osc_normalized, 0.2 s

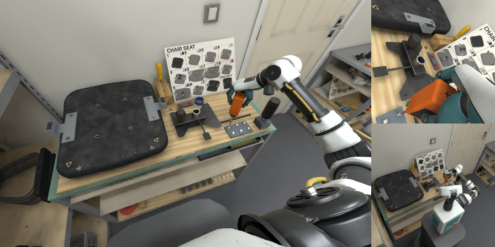R 461 -412 203, 1 -2 -100, 78 63 0, 36, tips 14 21 124, 25 71 125, 7 72 126, -10 44 56, -22 42 51. Base. Head -20 50. Camera 72 -32 677, 59 -22 -78, -34 -94 0

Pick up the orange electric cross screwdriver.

[0.000, 0.000, 0.000, 0.000, 0.000, 0.000, 0.57, 0.000, 0.000, 0.000, 0.000, 0.000, 0.000, 0.000, 0.000, 0.000, 0.000, 0.000, 0.000, 0.000, 0.000, 0.000, 0.000, 0.000, 0.000, 0.000, 0.000]
